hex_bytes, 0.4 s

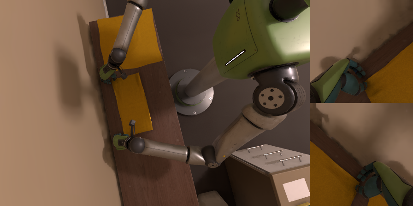R -272 863 224, 0 100 -10, -91 -4 -42, 18, tips 15 30 124, 23 63 125, 6 63 125, -10 40 66, -22 39 59. L -196 864 -108, -3 100 7, 99 3 10, 18, tips 15 -30 124, 24 -63 125, 7 -63 125, -10 -40 66, -21 -39 60. Camera 885, -1 100 10, 100 1 0

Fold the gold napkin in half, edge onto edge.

81C7945BD8077E6800BF18097D680780082A80080082A8008008008008008008007F288B5C07FF7FE81EBDD8008207FE8037D58038007DA7FE800800800800800800
